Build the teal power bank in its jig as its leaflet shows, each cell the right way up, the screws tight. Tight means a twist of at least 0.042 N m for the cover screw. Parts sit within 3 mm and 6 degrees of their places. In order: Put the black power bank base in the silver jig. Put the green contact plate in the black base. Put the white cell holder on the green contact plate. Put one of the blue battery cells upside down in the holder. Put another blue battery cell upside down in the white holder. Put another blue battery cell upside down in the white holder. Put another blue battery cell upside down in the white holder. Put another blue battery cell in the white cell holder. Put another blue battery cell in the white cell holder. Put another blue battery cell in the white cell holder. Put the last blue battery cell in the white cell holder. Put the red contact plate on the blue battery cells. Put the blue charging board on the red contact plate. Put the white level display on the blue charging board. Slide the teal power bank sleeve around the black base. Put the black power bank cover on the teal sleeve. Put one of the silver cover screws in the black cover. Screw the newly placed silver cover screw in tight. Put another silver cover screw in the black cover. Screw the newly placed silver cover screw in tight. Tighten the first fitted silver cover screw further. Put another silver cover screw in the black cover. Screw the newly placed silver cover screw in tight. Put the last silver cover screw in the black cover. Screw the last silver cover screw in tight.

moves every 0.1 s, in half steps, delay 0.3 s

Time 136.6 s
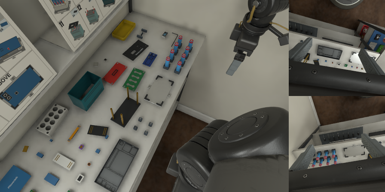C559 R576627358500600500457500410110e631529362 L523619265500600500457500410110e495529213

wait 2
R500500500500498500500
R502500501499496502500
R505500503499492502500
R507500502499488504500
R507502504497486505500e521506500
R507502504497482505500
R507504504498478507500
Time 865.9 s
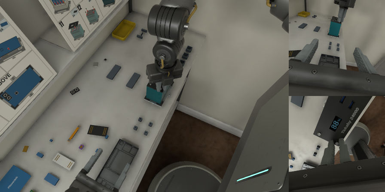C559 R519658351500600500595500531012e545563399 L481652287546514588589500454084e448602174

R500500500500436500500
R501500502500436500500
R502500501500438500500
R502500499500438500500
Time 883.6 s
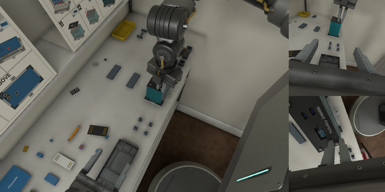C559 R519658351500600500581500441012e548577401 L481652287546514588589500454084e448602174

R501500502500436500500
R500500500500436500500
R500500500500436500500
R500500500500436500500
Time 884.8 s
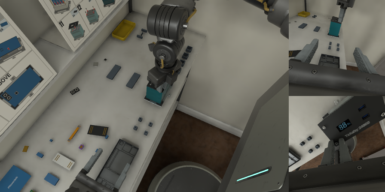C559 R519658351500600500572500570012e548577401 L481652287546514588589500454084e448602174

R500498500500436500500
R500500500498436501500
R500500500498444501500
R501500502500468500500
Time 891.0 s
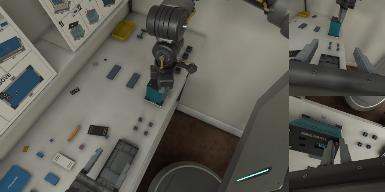C559 R519658351500600501505501400020e548577400 L481652287546514588589500454084e448602174

hold
hold
hold
hold
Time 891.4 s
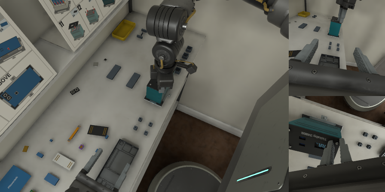C559 R519658351500600501505501400015e548577400 L481652287546514588589500454084e448602174

R500500500500500500503
hold
R502500499500500500495
hold
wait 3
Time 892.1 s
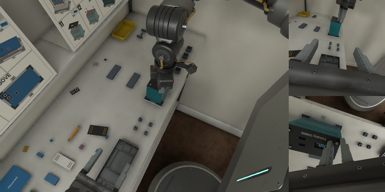C559 R519658351500600501505501400018e548577400 L481652287546514588589500454084e448602174

R500500500500492500500
R498500501500468500500
R498500501500448500500
R500498500500438500500
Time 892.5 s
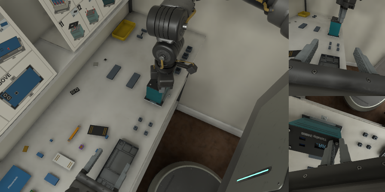C559 R519658351500600501505501400013e548577400 L481652287546514588589500454084e448602174

R500498500500436500500
R500500500500436500500
R500500500500436500500
R502500499500436500500
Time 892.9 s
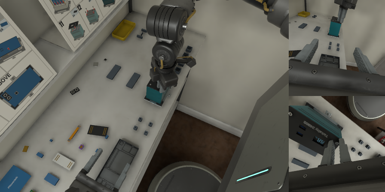C559 R519658351500600501541501409013e548577400 L481652287546514588589500454084e448602174

R502500499500436500500
R500500500500436500500
R501500502500436500500
R501500502500436500500
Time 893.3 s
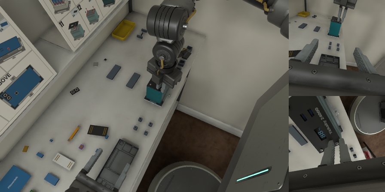C559 R519658351500600501578501437013e548577400 L481652287546514588589500454084e448602174

R500500500500436500500
R499500498500436500500
R499500498500436500500
R500500500500436500500
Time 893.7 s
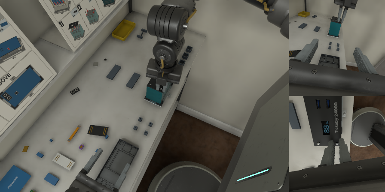C559 R519658351500600501598500478013e548577401 L481652287546514588589500454084e448602174

R500500500500436500500
R500500500500436500500
R502500499500436500500
R502500499500436500500
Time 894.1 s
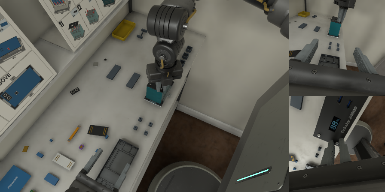C559 R519658351500600500597500524013e548577401 L481652287546514588589500454084e448602174

R500500500500436500500
R500498500500436500500
R500498500500436500500
R501500502500436500500
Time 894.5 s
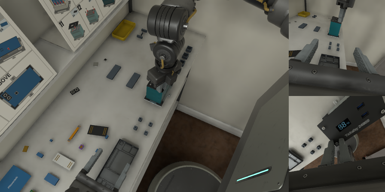C559 R519658351500600500576500566013e548577401 L481652287546514588589500454084e448602174

R501500502500436500500
R502500499500436500500
R499500498500438500500
R499500498500444500500
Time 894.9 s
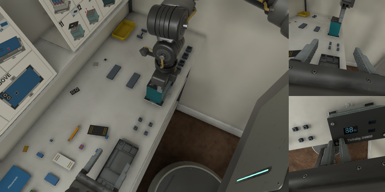C559 R519658351500600500538500593013e548577401 L481652287546514588589500454084e448602174

R500500500500468500500
R501500502500488500500
R501500502
hold
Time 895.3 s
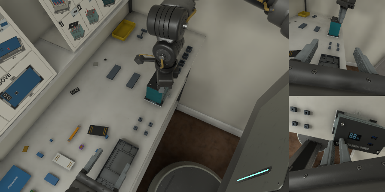C559 R519658350500600500497500600013e548577401 L481652287546514588589500454084e448602174

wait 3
R500500500500500500497
R502500499500500500497
R502500499500500500505
R500500500500500500505
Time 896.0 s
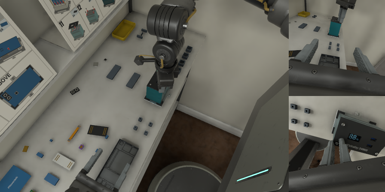C559 R519658351500600500495500600013e548577401 L481652287546514588589500454084e448602174

R500500500500500500505
R500500500500500500505
hold
hold
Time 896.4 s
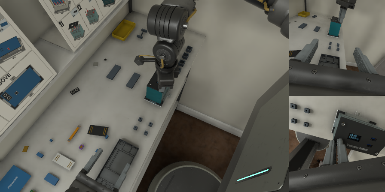C559 R519658351500600500495500600006e548577401 L481652287546514588589500454084e448602174

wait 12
R500500500500510500500
R499500498500540500500
R499500498500568500500
R499500498500580500500
R500500500501582502500
R500500500501582502500
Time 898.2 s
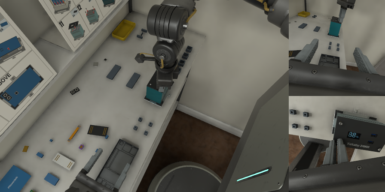C559 R519658351500600500514500599006e548577401 L481652287546514588589500454084e448602174

R500500500500582500500
R500500500498584501500
R500500500500584500500
R500500500500582500500
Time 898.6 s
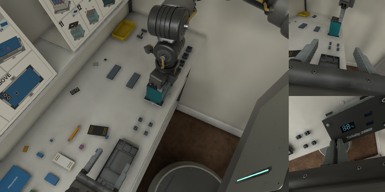C559 R519658351499600500567500575006e548578401 L481652287546514588589500454084e448602174

R500500500500582500500
R500500500500582500500
R500500500500582500500
R500500500500582500500
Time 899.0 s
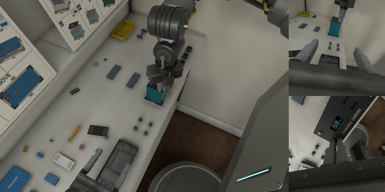C559 R519658351499600500597501523006e548578401 L481652287546514588589500454084e448602174

R500500500500582500500
R500500500500582500500
R500500500500584500500
R500500500500582500500
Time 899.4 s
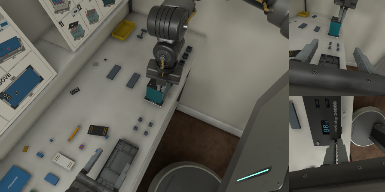C559 R519658351500600501594501465006e548578400 L481652287546514588589500454084e448602174

R500500500500582500500
R500500500500582500500
R500500500500584500500
R500500500500574500500
